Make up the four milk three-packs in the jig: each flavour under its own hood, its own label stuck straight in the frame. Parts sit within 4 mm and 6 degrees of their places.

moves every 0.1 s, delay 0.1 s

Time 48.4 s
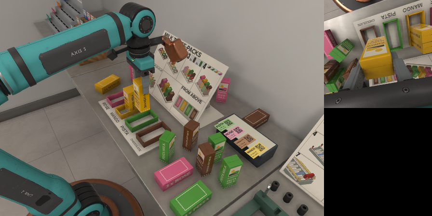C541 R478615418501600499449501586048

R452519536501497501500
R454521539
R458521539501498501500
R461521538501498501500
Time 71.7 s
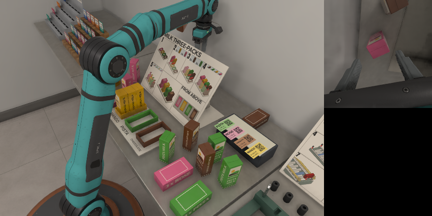C541 R545631512500600500446500416068

R500511499
hold
hold
hold
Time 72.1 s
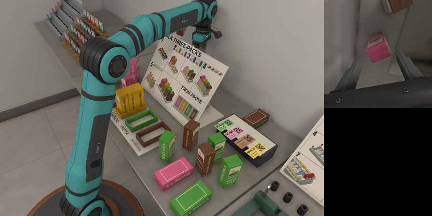C541 R545635512500600500447500415068

R499505498500499500500
R499513499500497500500
R499521499500496500500
R500525500500495500500
R500524499500495500500
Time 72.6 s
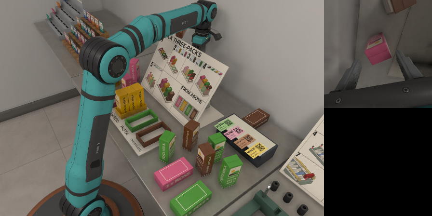C541 R545638512500600500449500414068

R499522498500495499500
R499518497
R499514497501497500500
R499509498
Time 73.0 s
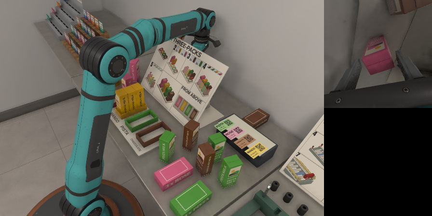C541 R545647512500600500454500411068

hold
hold
hold
hold
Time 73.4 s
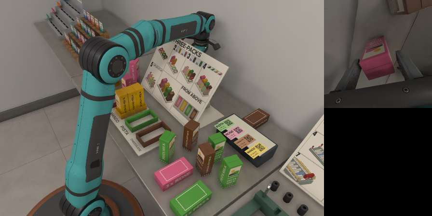C541 R544649512500600500455500411068

R500498499500500500496
hold
R500498499500500500496
hold
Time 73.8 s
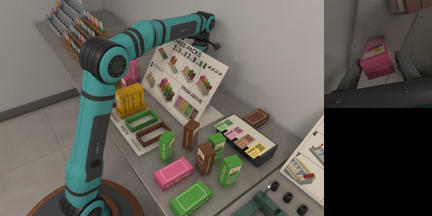C541 R545649512500600500455500411060

R500499498500500500496
hold
R500499498500500500496
hold
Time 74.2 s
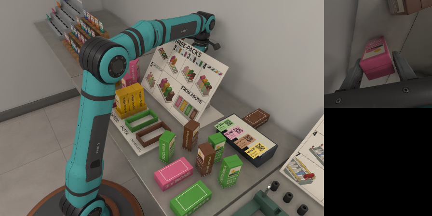C541 R545649512500600500455500411052

R499498499500500500496
hold
R499498499500500500496
hold
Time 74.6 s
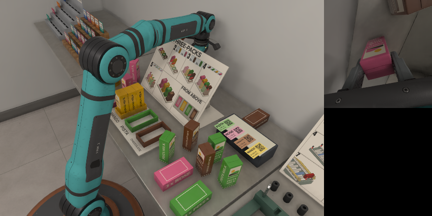C541 R545649512500600500455500411050

R500498499500500500496
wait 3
R500490499500501499500
R500482499500503499500
R500470499501505500500
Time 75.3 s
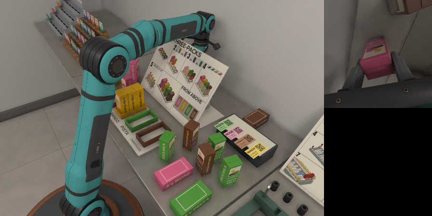C541 R545649512500600500455500411050

R499462499501506500500
R499454499500506500500
R499448499500505500500
R499443499
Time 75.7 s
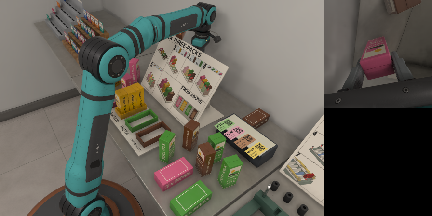C541 R545638512500600500449500414050

R499439498
R498437498
R497435497500499500500
R498436497500498500506
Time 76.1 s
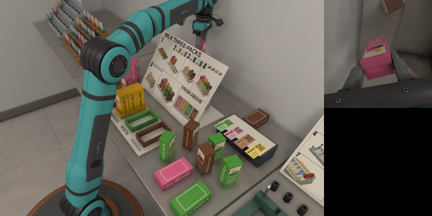C541 R544619512500600500447500415049

R498435497
R497436496500497499500
R493438495500497499500
R483441491500494500500
